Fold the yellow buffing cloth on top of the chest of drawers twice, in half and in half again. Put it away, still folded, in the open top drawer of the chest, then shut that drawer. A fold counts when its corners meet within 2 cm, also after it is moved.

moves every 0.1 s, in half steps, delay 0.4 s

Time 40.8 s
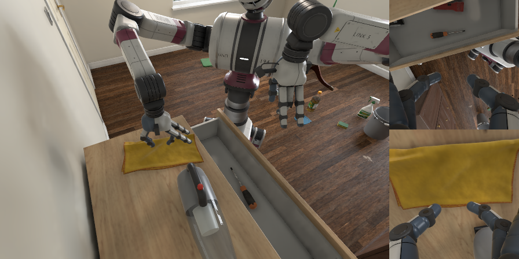C546 R466633363500600499599500517040t500470645i523603629m500528647r477603629e438554435 L559590366500600500489500599040t500530645i523399631m500472646r477399631e636551372

R463510482500502502500
R441518472500504504500
R425522465498506506500
R418522461498506506500
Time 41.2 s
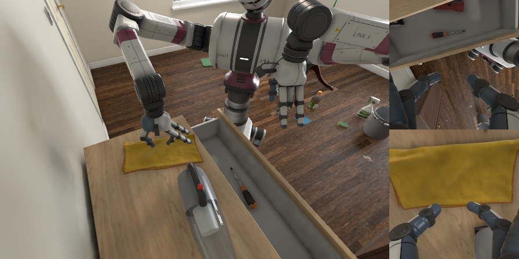C546 R465633362500600500599500517040t500470645i523603629m500528647r477603629e438554434 L559590366500600500489500599040t500530645i523399631m500472646r477399631e636551372

R416522460498506506500
R416524458500506506500
R416524458500506506500e509544468
R421524463498506506500
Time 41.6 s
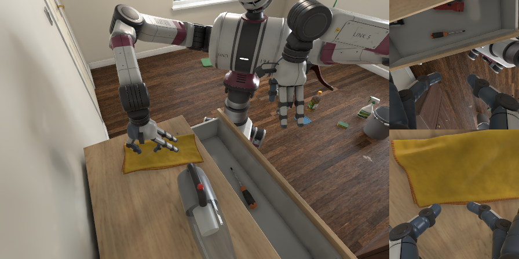C546 R452637356497600500599503514040t500470645i523603629m500528647r477603629e438557432 L559590366500600500489500599040t500530645i523399631m500472646r477399631e636551372

R433524467498506506500
R455526478
R475530485
R488530494
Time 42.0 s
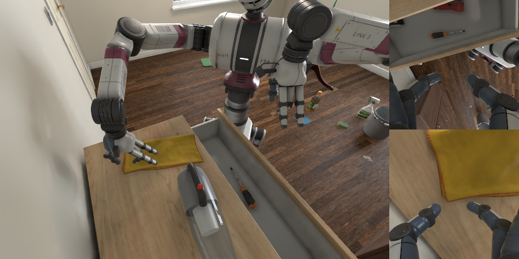C546 R434642348494600500599506509040t500470645i523603629m500528647r477603629e440565426 L559590366500600499489500599040t500530645i523399631m500472646r477399631e636551372

R498528498
R502520500
R502512498
hold
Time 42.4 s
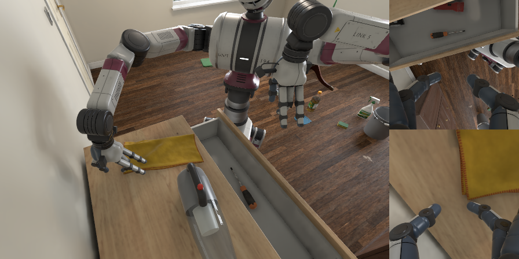C546 R425648344492600500599508507040t500470645i523603629m500528647r477603629e443573421 L559590366500600500489500599040t500530645i523399631m500472646r477399631e636551372

R500502500
R494502502
R490502502
R486502499m500501500
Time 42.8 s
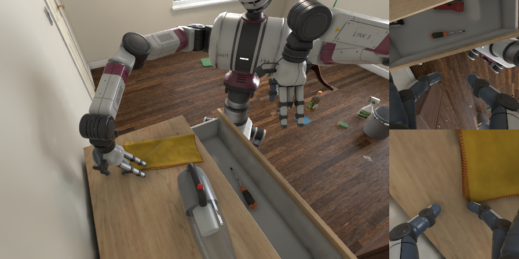C546 R425651343492600499599508507040t500470645i523603629m500528647r477603629e443575420 L559590366500600500489500599040t500530645i523399631m500472646r477399631e636551372

R486502499
R486502501
R488502501
R492502500
